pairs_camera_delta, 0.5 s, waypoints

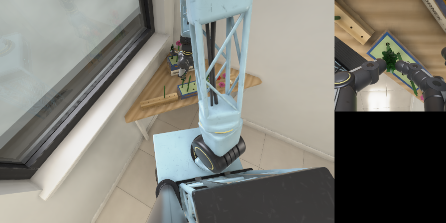R 112 -248 878, 2 40 92, 51 -79 33, 14, tips 0 -18 175, 30 95 176, 0 19 177, -30 94 176. Camera 1667, 0 -43 -90

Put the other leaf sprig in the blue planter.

position x=+1 y=+6 z=+12 grip=-14 thumb thumb_x=+0 thumb_y=+28 thumb_z=-14 index index_x=+0 index_y=+0 index_z=+0 middle middle_x=+0 middle_y=-42 middle_z=-24 ring ring_x=+0 ring_y=+0 ring_z=+0
